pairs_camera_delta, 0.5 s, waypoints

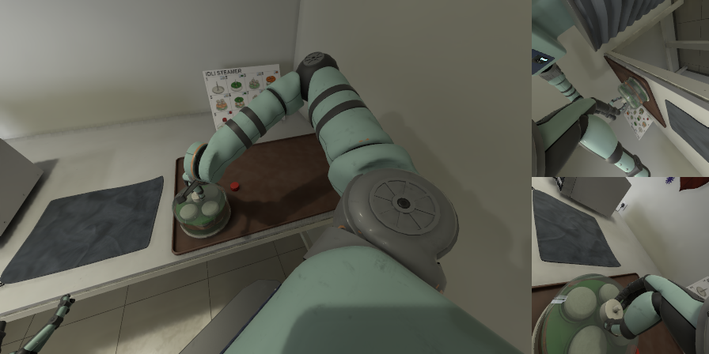R -204 51 533, -2 70 71, -72 -50 47, 27, tips 13 20 104, 17 61 105, 3 58 104. L -422 252 322, -35 -53 78, -94 26 -24, 81, tips 13 10 103, 18 -89 104, 3 -90 105. Base. Head -44 47. Camera 1550, 1 -68 -73

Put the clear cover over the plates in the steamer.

R: position x=+0 y=+0 z=+0 grip=+18 thumb thumb_x=+0 thumb_y=-11 thumb_z=+0 index index_x=+0 index_y=+10 index_z=+0 middle middle_x=+0 middle_y=+11 middle_z=+1 | L: position x=+0 y=+0 z=+0 thumb thumb_x=+0 thumb_y=+0 thumb_z=+0 index index_x=+0 index_y=+0 index_z=+0 middle middle_x=+0 middle_y=+0 middle_z=+0 | base forward=+0 left=+0 turn_left=+0.1
